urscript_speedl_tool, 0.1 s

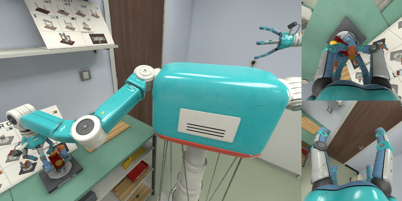R 574 48 781, -79 14 59, 61 8 79, 126, tips 0 -73 123, 72 0 123, 0 72 123, -72 0 123. L -487 501 440, 0 100 0, -65 -1 -76, 32, tips 0 23 122, 22 0 122, 0 -22 122, -22 0 122. Base. Camera 668, 0 45 89, 100 -1 0

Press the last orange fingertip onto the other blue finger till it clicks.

speedl(in_tool([0.000, 0.000, 0.000, 0.00, 0.00, 0.00]), a=5) # right
rq_move(0) # right
set_thumb([0.000, 0.000, 0.000]) # right
set_index([0.000, 0.000, 0.000]) # right
set_middle([0.000, 0.000, 0.000]) # right
set_ring([0.000, 0.000, 0.000]) # right
speedl(in_tool([-0.005, -0.007, -0.083, -0.24, -0.10, 0.95]), a=5) # left
rq_move(130) # left
set_thumb([0.000, 0.000, 0.000]) # left
set_index([0.000, 0.000, 0.000]) # left
set_middle([0.000, 0.000, 0.000]) # left
set_ring([0.000, 0.000, 0.000]) # left
set_base([0.000, 0.000, 0.00])
